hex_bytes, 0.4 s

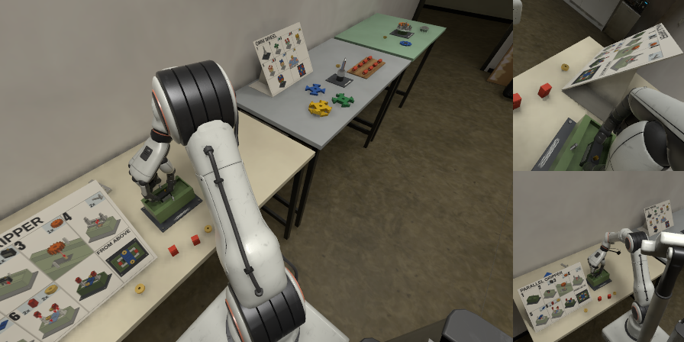R -317 666 501, 3 100 1, -65 3 -76, 18, tips 22 39 176, 21 94 177, 9 64 89, -15 61 79, -31 59 72. Base. Camera 756, 0 74 67, 100 0 0

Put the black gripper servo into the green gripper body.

8007FE82A83A813818FA7800800800800800800800800800800800800800800800800800800
